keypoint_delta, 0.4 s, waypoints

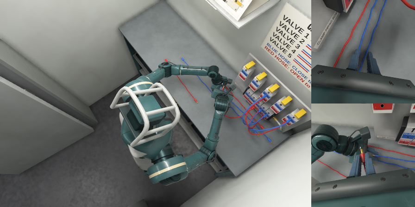R 255 1196 501, 22 69 69, 89 14 -43, 11. L 295 1343 529, 42 81 -40, -69 -1 -73, 21. Base. Camera 1393, -12 93 34, 99 12 0

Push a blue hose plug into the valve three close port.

R530452546554519460524517457 L517503474 B500500500
